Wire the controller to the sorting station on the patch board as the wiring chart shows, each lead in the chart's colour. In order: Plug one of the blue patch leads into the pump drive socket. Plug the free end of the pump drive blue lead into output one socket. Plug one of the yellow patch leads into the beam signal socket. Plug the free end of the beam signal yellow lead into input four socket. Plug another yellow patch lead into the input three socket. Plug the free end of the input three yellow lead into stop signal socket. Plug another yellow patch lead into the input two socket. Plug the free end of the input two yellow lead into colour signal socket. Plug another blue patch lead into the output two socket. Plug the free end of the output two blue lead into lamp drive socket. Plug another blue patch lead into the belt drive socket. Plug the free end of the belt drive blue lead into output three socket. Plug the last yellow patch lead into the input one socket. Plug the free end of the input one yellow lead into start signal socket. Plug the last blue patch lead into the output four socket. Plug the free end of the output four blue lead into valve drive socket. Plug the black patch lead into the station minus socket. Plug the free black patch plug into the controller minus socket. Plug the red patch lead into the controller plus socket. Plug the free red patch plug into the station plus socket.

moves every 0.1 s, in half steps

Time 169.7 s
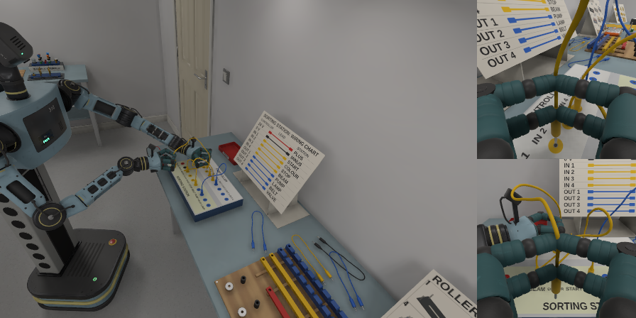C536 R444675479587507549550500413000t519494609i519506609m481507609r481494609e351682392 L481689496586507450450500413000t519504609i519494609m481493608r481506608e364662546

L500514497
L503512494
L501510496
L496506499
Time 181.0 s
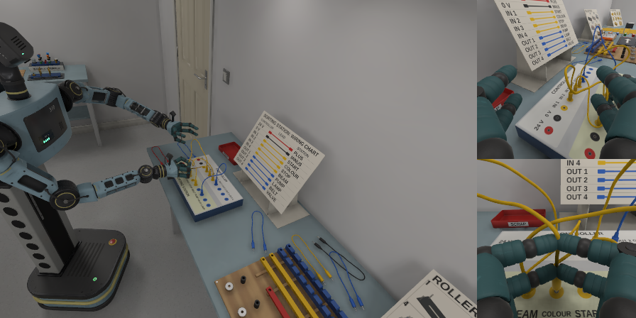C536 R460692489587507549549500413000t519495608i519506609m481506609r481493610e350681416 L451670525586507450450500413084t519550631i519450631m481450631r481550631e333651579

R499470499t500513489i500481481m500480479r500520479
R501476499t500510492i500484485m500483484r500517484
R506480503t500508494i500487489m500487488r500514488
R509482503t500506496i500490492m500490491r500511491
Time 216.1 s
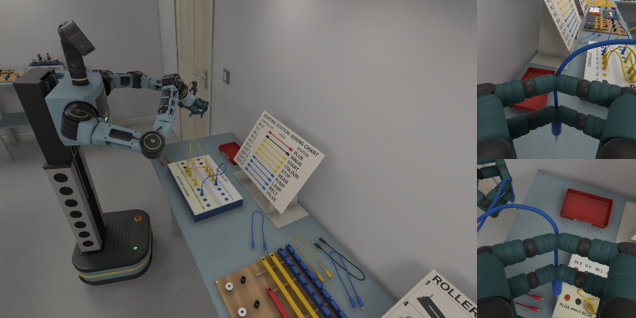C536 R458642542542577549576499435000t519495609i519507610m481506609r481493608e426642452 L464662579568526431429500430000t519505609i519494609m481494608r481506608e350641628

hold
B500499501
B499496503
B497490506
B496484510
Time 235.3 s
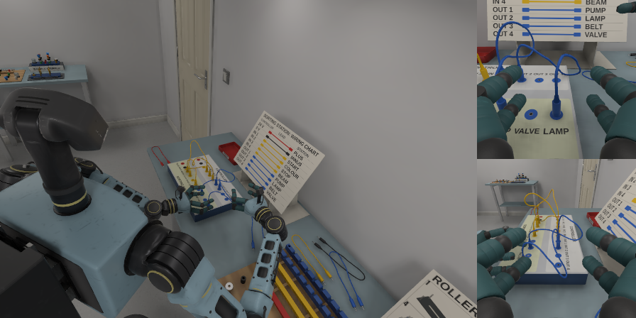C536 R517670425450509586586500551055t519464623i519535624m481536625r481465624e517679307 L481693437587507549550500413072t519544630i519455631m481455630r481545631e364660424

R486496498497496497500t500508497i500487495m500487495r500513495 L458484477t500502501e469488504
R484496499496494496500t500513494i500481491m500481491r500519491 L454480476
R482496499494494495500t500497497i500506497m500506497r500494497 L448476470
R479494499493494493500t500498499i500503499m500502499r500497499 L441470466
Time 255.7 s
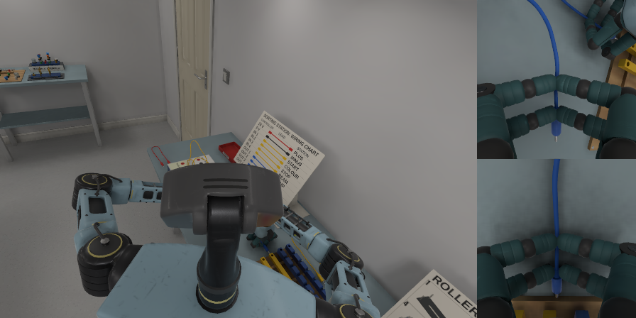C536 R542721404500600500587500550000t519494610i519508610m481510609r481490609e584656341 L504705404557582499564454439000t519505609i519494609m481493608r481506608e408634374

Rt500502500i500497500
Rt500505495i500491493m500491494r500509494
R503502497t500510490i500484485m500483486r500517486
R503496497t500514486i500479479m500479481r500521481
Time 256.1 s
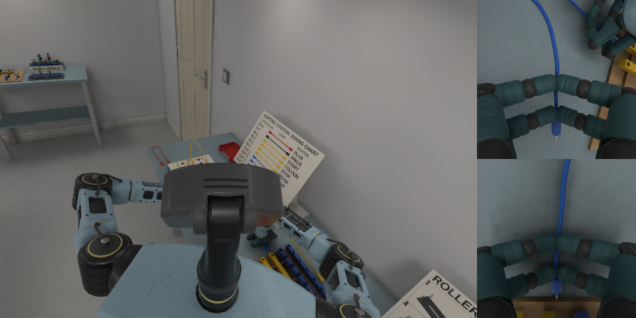C536 R542721404500600500587500550000t519495609i519507609m481506607r481494607e584656341 L504705405557582499564454439000t519505609i519494609m481493608r481506608e408634374

R501486499t500513488i500481482m500483484r500517484
R501480499t500511490i500483484m500486488r500515487
R500474497t500509493i500486489m500489492r500512491
R501474496t500506496i500490493m500493495r500508495
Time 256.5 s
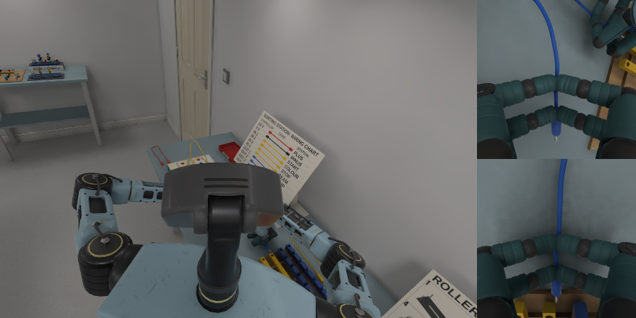C536 R542718404500600500587500550000t519495609i519506609m481506607r481494608e584655341 L504705405557582499564454439000t519505609i519494609m481493608r481506608e408634374

R500480497
R501490499t500507495i500490492m500492494
Rr500508494
hold
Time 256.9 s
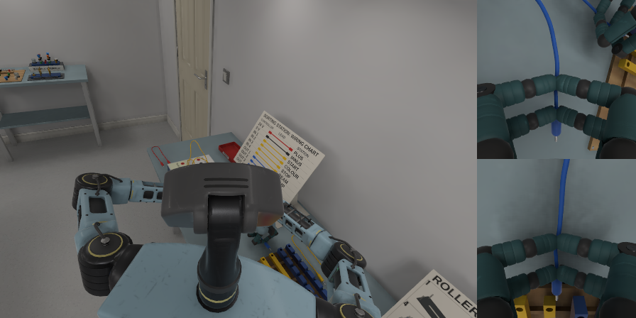C536 R542716404500600500587500550000t519495609i519506609m481506608r481494608e585654341 L504705405557582499564454439000t519505609i519494609m481493608r481506608e408634374

hold
hold
hold
hold
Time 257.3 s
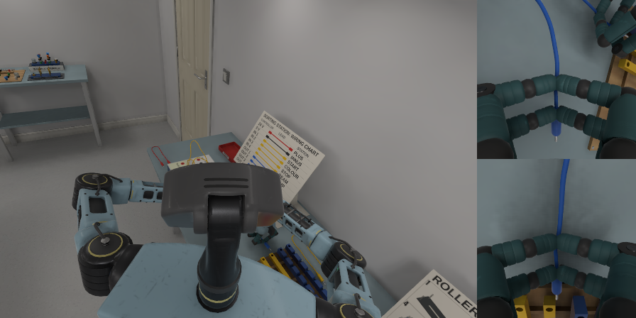C536 R542716404500600500587500550000t519495609i519506609m481506608r481494608e585654341 L504705405557582499564454439000t519505609i519494609m481493608r481506608e408634374

R500482497 L498490496
R500460497 L498480493
R499428499503500500500 L497464489
R496404502506500503500e516464509 L497452483
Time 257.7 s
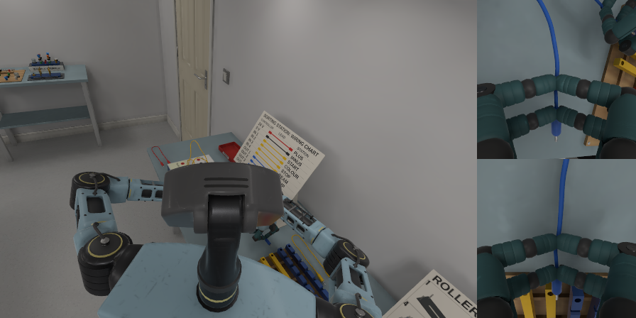C536 R542708405500600501587500550000t519495609i519506609m481507608r481494608e586653341 L503701404557582499564454439000t519505609i519494609m481493608r481506608e406633373

R489384506517498505500t500508493i500488490m500490492r500510492e527458503 L495438479
R483372509529498510500t500510492i500486488m500488490r500512490 L494428478
R476366513537502513500t500511491i500484486m500486488r500514488 L494418475t500491493i500512490m500510492r500490492
R474366516542506517500t500512490i500483484m500485486r500515486 L494412472t500490492i500514488m500512490r500488490
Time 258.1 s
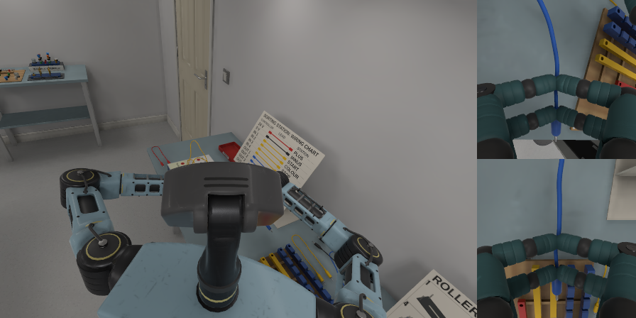C536 R538686407494598518587496549000t519495609i519506609m481506608r481494608e592646341 L502688400557582499564454439000t519505609i519494609m481494608r481506608e402628371

R471366519543512519500t500513488i500481481m500483484r500517484 L494410472t500489491i500516486m500514488r500486488
R468366522543514521500i500480480m500482483r500517483e517470500 L494410472t500488489i500517483m500515486r500485486e483466486
R468368522542516523500e510468504 L492414473t500487488i500519481m500517484r500483484
R468370522539516523500 L494418475t500486487i500520480m500518482r500483482
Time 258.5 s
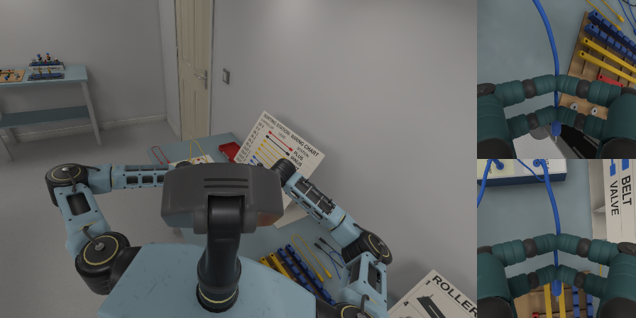C536 R533665411486590541591495542000t519495609i519506609m481506608r481494608e595641341 L501675396557582500564454439000t519505609i519494609m481494608r481506608e399622368

R471380519535514522500 L494430478
R472394518529510519500r500518482 L497442480
R479418513522506515500 L497458486
R486442509513504510500 L498470490t500487488i500518482m500516484r500484484
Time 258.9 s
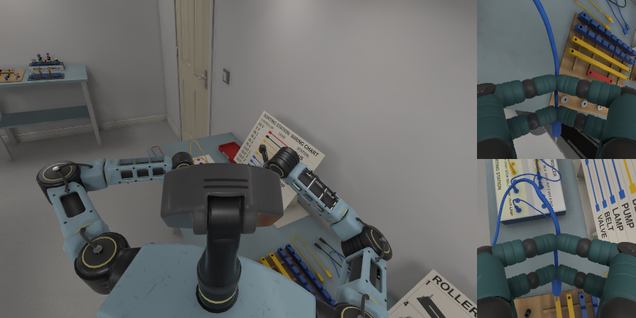C536 R528644415479578558594500534000t519495609i519506609m481506608r481494608e594636342 L500663393557582499564454439000t519505609i519494609m481494608r481506608e397619366

R493468504509502505500i500482482m500484484r500516484 L501482493t500490491i500515487m500513489r500487489
Rt500510492i500485487m500487489r500513489 Lt500492494i500511491m500509493r500491493
Rt500507494i500489491m500491492r500509492 Lt500493495i500510492m500508494r500492494
Rt500507495i500490492m500492494r500508494
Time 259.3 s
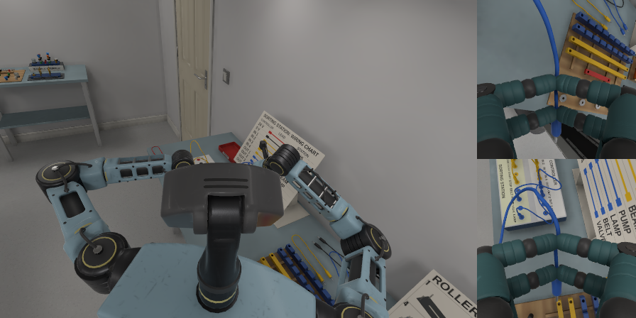C536 R527642416478577561594500534000t519495609i519506609m481506608r481494608e594636343 L500662392557582499564454439000t519505609i519494609m481494608r481506608e397619366

hold
L500500497
hold
hold
B500504499
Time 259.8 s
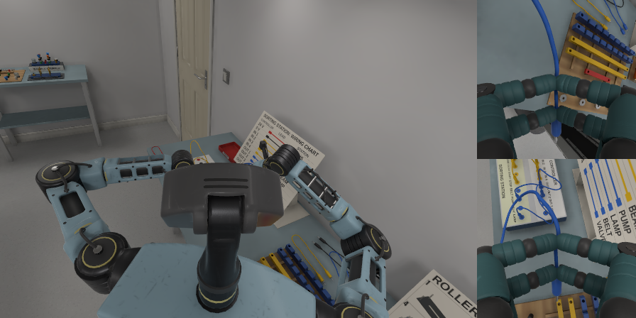C536 R527642416478576561594500534000t519495609i519506609m481506608r481494608e594636343 L500662392557582499564454439000t519505609i519494609m481494608r481506608e397619366

B502511498
B503520495
B504529493
B506538492
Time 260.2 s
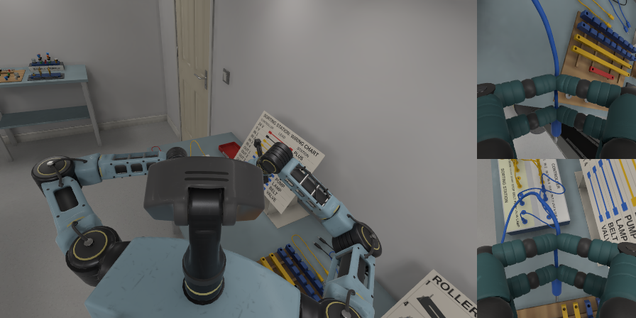C536 R521642419479576561595500532000t519495609i519506609m481506608r481494608e587636345 L493662396557582498563454438000t519505609i519494609m481494608r481506608e391619370

B507546491
B508552489
B509556487
B509560486
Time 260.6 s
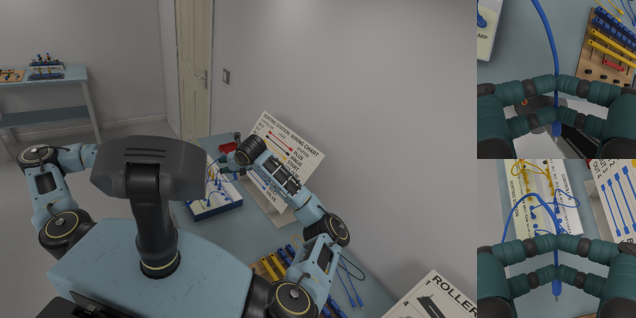C536 R506642427481576562596500530000t519495609i519506609m481506608r481494608e570636351 L478662404557582496561454436000t519505609i519494609m481494608r481506608e374619382

B509563486
B510564486
B510564486
B510562486
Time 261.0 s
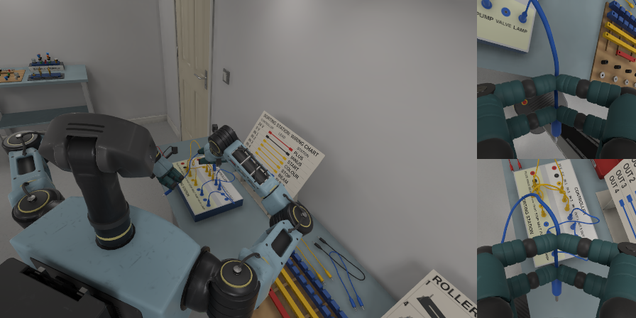C536 R485642439484577562597500525000t519495609i519506609m481506608r481494608e548636359 L456662418557582493558454433000t519505609i519494609m481494608r481506608e353619398

B509559487
B508554488
B507548489
B506541491
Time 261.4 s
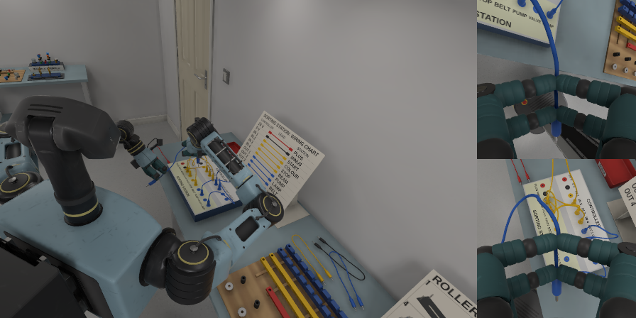C536 R470642448486577563598500522000t519495609i519506609m481506608r481494608e529636366 L440662428557582491556454431000t519505609i519494609m481494608r481506608e336619413

B505534493
R504498496 B504525495
B503516496
hold
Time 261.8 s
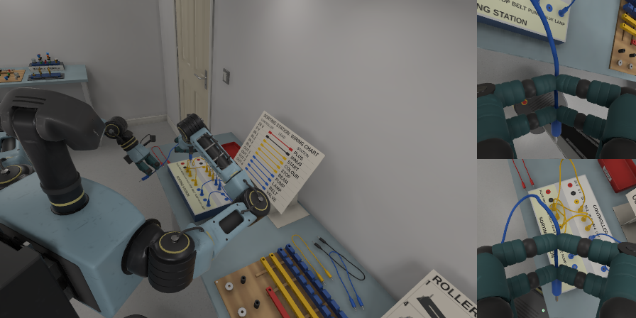C536 R463642453487577563598500520000t519495609i519506609m481506608r481494608e520636371 L433662433557582491555454430000t519505609i519494609m481494608r481506608e328619421

hold
hold
hold
hold
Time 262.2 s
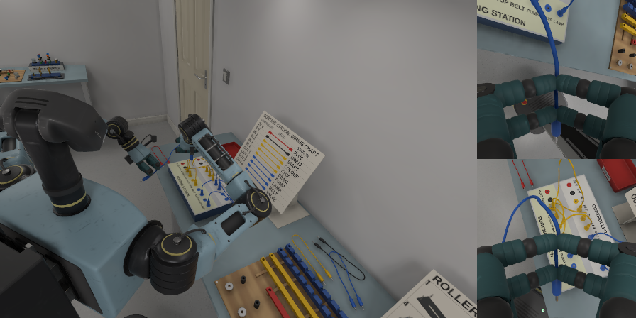C536 R464642452487576563598500520000t519495609i519506609m481506608r481494608e520636371 L434662432557582491555454430000t519505609i519494609m481494608r481506608e328619421

hold
hold
hold
hold
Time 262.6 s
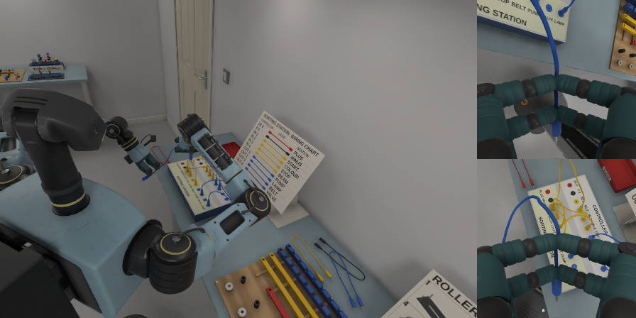C536 R464642452487576563598500520000t519495609i519506609m481506608r481494608e520636371 L434662433557582491555454430000t519505609i519494609m481494608r481506608e328619421

hold
hold
R514502488504498501500 L506502503500502494500
R530508476509498503500 L513506510500502486500
R558514459516494507500 L520512519502504474500
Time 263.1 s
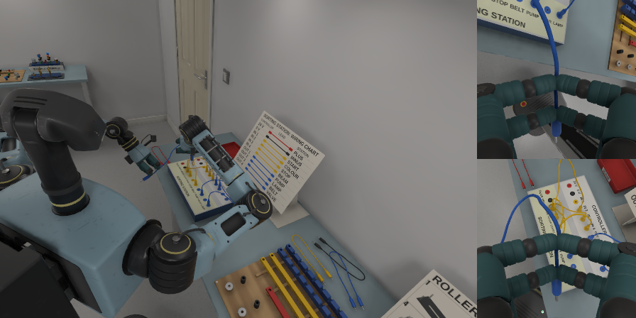C536 R466642451486575565598500521000t519495609i519506609m481506608r481494608e522637368 L434662433559580490553452430000t519505609i519494609m481494608r481506608e328620421

R582522445523490511500t500508494i500488491m500491493r500509493 L528516526506504462500
R601532436533486515500t500509493i500487489m500489491r500511491 L532520530514504450500t500492494i500512491m500509493r500491493
R613544436543482516500t500511491i500485487m500487489r500513489e582548308 L535522530520502441500t500491492i500514488m500511490r500489490
R612566451550480517500t500512489i500483484m500485486r500515486e561534299 L535524530529496440500t500489491i500515487m500513489r500487489
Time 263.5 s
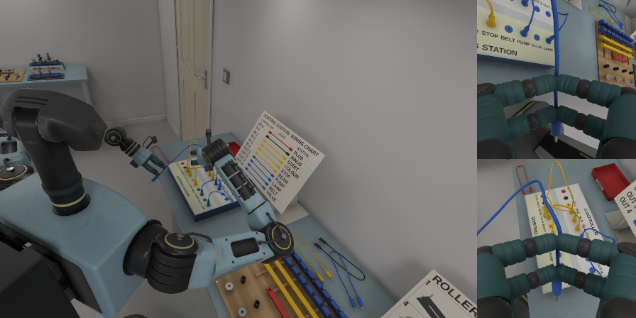C536 R482647442475560576596503528000t519495609i519506609m481506608r481494608e536647344 L440665439578562492536444425000t519505609i519494609m481494608r481506608e325626419

R602586473551478518500t500513488i500482482m500484484r500516484e534518324 L533524532535490440500t500488489i500517484m500515486r500485486
R582594500549480518500t500514487i500480480m500482482r500518482 L531522529535482448500t500487488i500518482m500516484r500484484
R567592519544484517500 L525520526533476457500t500486487i500520480m500518482r500482482
R556592534540488513500e468568481 L525516521530474462500
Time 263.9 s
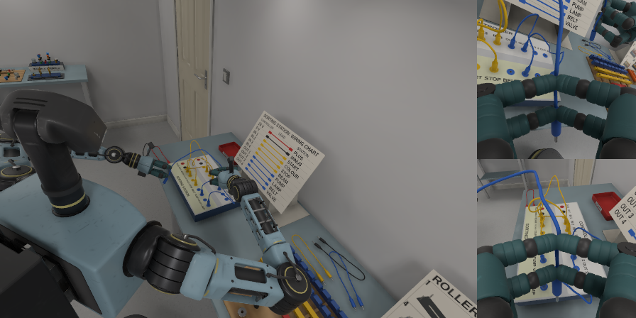C536 R496662440459533585590504543000t519495609i519506609m481506608r481494608e540650320 L447669445594534509526451417000t519505609i519494609m481494608r481506608e324633417

R552598541537490513500e432620508 L526514519533472465500
R545604545536490512500 L526516522537468472500e543498533
R521596553529492510500 L528520526546468486500e555510535
R492578564520496508500 L529522527554470501500
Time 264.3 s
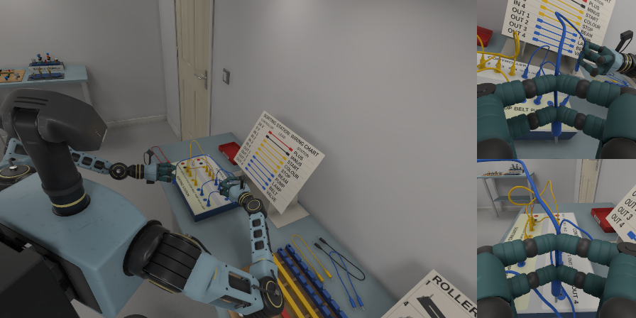C536 R504678449451512586587501549000t519495609i519506609m481506608r481494608e526671324 L452671449594513531533465413000t519505609i519494609m481494608r481506608e331632423

R468552566510498504500 L531518529554474510500
R462528563 L529516525547478514500
R466512551 L525512521537482513500
R473504540 L519508512526488511500
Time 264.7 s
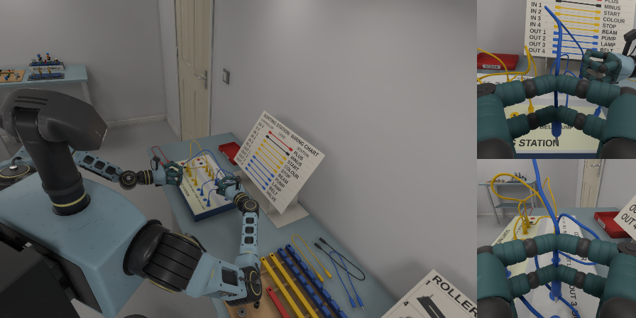C536 R499686460450507586587501550000t519495609i519506609m481506608r481494608e517677336 L457674454588508546547494412000t519505609i519494609m481494608r481506608e341633428

R482500525 L510504507513492507500
Rt500513488i500481482m500483484r500517483 L504500501506496503500t500488490i500517484m500515486r500485486
R496498502t500512489i500483484m500485486r500516485 Lt500491492i500514488m500512490r500488490
Rt500509492i500486488m500488490r500512489 Lt500493494i500510492m500508493r500492493
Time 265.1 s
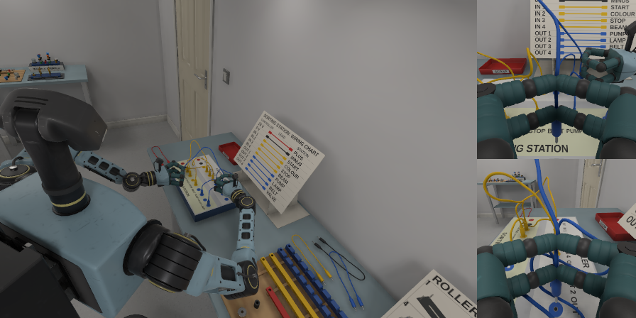C536 R497686463450507586587500550000t519495609i519506609m481506608r481494608e515677340 L458675456586507550550500413000t519505609i519494609m481494608r481506608e344633429

Rt500507494i500489492m500492493r500509493
hold
R501506496 Lr500491493
R503514491
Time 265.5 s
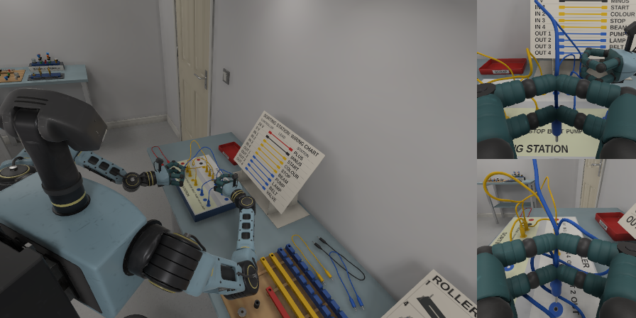C536 R497686463450507586587500550000t519495609i519506609m481506608r481494609e515677340 L458675456586507550550500413000t519505609i519494609m481494608r481507608e344633429

R501518493
R499518499
R496514504
R494512503
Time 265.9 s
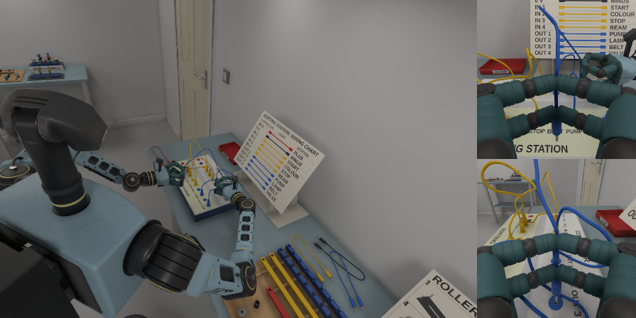C536 R497690463450507586587500550000t519495609i519506609m481506608r481494609e514678340 L458675456586507550550500413000t519505609i519494609m481494608r481507608e344633429

R497510500
R500508494
R505504489
R508504483
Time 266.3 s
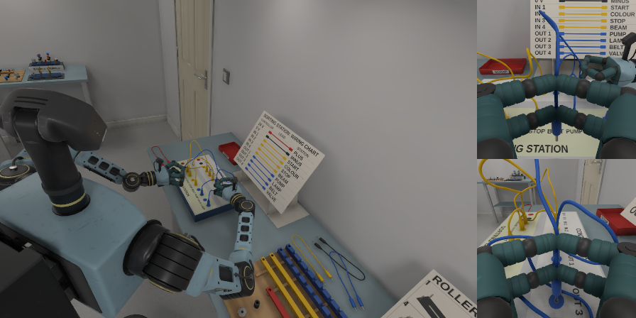C536 R497691463450507586587500550000t519495609i519506609m481506608r481494609e513679340 L458675456586507550550500413000t519505609i519494609m481494608r481507609e344633429

R508508483t500509493i500487489m500489491r500511491
R507514487t500510491i500485487m500487489r500513488
R503518491t500511490i500484485m500486487r500515486
R501522496t500513489i500482483m500484485r500516484
